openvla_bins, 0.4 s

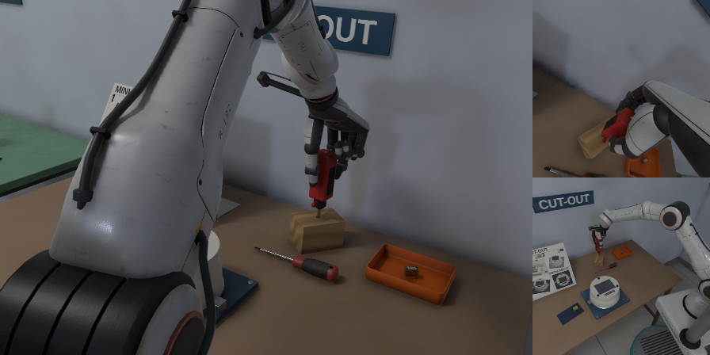R 126 -10 1086, -7 93 37, 61 -25 75, 54, tips 21 29 177, 34 105 178, 9 104 178, -14 57 94, -30 55 84. Base. Camera 590, 5 -92 -39

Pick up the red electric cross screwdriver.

128 128 128 128 128 128 78 128 132 128 128 122 128 128 122 128 128 128 128 128 128 128 128 128 128
